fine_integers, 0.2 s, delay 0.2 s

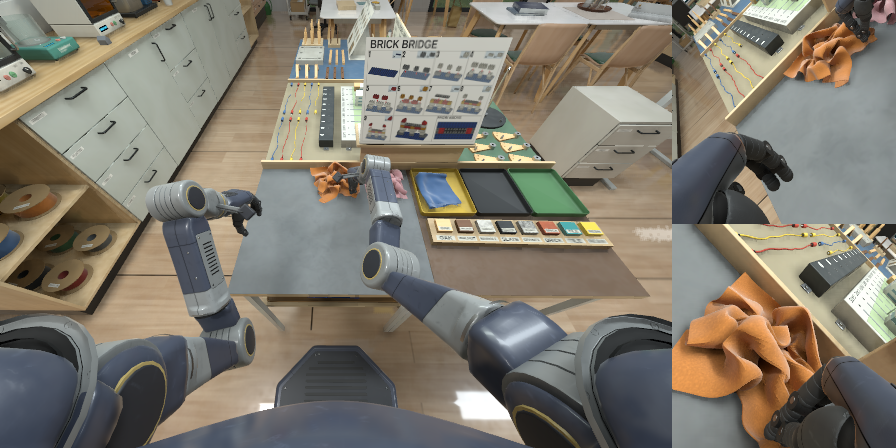R 703 -64 20, 1 1 -100, 97 25 1, 0, tips 14 51 123, 22 47 125, 6 49 124, -10 41 57, -21 42 51. L 470 237 143, 0 1 -100, -98 20 0, 55, tips 15 -12 124, 24 -82 125, 6 -82 125, -10 -40 66, -21 -40 59. Base. Head 0 54. Camera 107 1 643, 58 0 -81, 0 -100 0
70322,-6423,2023,19209,24816,143,0,1402,5086,12315,2219,4699,12459,603,4941,12437,-976,4143,5681,-2146,4171,5140,47017,23720,14288,-19907,24279,114,5503,1493,-1178,12435,2378,-8192,12547,607,-8169,12501,-983,-4043,6608,-2096,-3951,5915,0,0,0,13,9492

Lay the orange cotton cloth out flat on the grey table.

70439,-6378,2234,19320,24734,127,0,1850,7634,10999,1947,3451,11839,476,3743,11743,-1001,4349,5573,-2103,4149,5138,47019,23707,14285,-19900,24271,131,5509,1498,-1187,12437,2381,-8194,12545,604,-8187,12505,-990,-4044,6543,-2082,-3953,5922,-1,-6,2,16,9491
